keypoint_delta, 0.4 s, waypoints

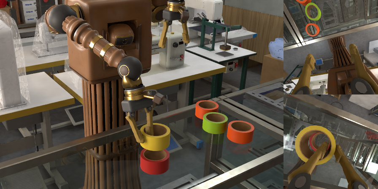R 13 555 938, 21 94 -27, -79 0 -62, 17. L 125 365 1310, 0 100 0, -84 1 -55, 100. Camera 674, 0 41 91, 100 -1 0

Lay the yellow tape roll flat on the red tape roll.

R501508499486499490513499510 L500500500499500501499500501
